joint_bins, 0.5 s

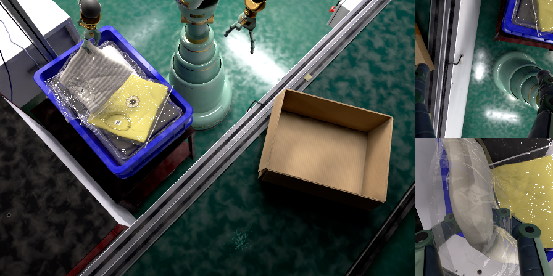R joints 84 111 -82 133 72 -75 -117, 268 -401 473, 32 -23 -92, -73 56 -39, 6, tips 0 -15 96, 0 2 93. L joints 128 50 -88 107 111 -91 112, 380 126 678, 30 -21 -93, -63 -78 -3, 83, tips 0 50 96, 0 -49 97. Torso joints 385. Camera 974 -11 1486, -33 4 -94, 2 100 4

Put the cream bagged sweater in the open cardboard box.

155 73 182 122 171 76 133 0 128 129 128 128 127 128 107 132 146 146 117 164 76 255 128 128 128 128 128 128 128
